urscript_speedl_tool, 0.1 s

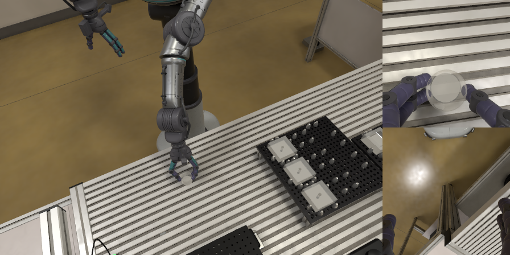R -273 422 592, 0 100 0, 93 0 -37, 83, tips 0 -50 96, 8 49 97, -8 49 97. L -79 659 324, 10 87 -48, -98 0 -20, 25, tips 0 19 96, 8 -18 97, -8 -18 97. Camera 679, -8 80 59, 100 10 0

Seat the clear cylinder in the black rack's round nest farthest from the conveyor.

speedl(in_tool([0.000, 0.000, 0.000, 0.00, 0.00, 0.00]), a=5) # right
rq_move(0) # right
set_thumb([0.000, 0.000, 0.000]) # right
set_index([0.000, 0.000, 0.000]) # right
set_middle([0.000, 0.000, 0.000]) # right
speedl(in_tool([0.031, -0.009, -0.058, 0.04, 0.00, -0.07]), a=5) # left
rq_move(223) # left
set_thumb([0.000, 0.000, 0.000]) # left
set_index([0.000, 0.000, 0.000]) # left
set_middle([0.000, 0.000, 0.000]) # left
